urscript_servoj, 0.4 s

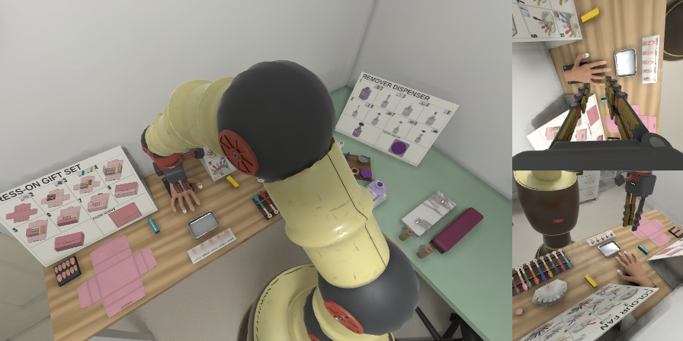R joints -27 7 26 101 -10 33 -58, 555 237 1042, 24 1 -97, -97 -5 -24, 32. Torso joints 257. Camera 45 168 1738, 54 -21 -81, -36 -93 0
servoj([-0.4692, 0.1263, 0.4534, 1.7691, -0.1783, 0.5741, -1.0170])
rq_move(194)
set_torso([0.257])

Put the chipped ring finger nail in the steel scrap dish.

servoj([-0.5462, 0.1566, 0.4496, 1.7326, -0.1907, 0.5905, -0.9668])
